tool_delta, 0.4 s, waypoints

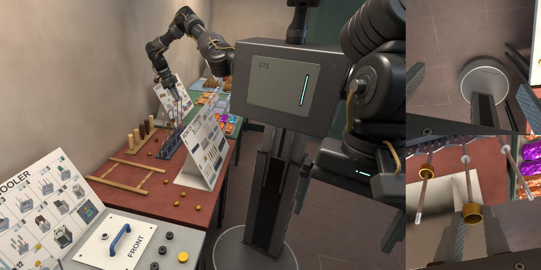R -133 471 1331, 45 89 -12, 27 0 96, 22. L 215 281 260, 0 100 0, -83 0 56, 110. Camera 747, 2 47 88, 100 -3 0

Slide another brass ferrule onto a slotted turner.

R520500538500500500478 L500500500
